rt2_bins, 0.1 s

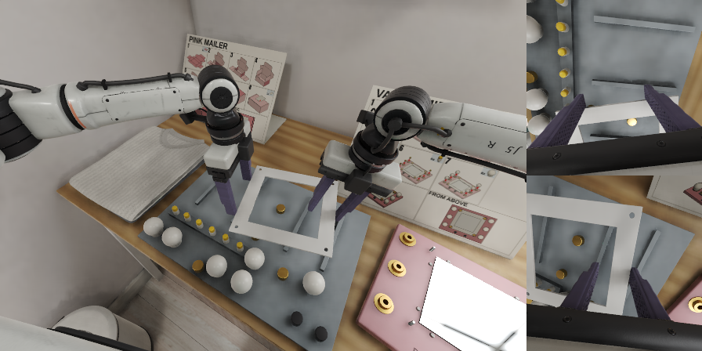R 467 -49 95, 1 21 -98, -5 -98 -21, 52. L 476 157 87, 0 -7 -100, 100 -4 0, 100. Base. Camera 148 19 515, 67 16 -73, 23 -97 0

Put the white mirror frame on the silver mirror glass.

0 127 124 128 129 129 131 155 125 125 128 128 128 129 55 128 128 128
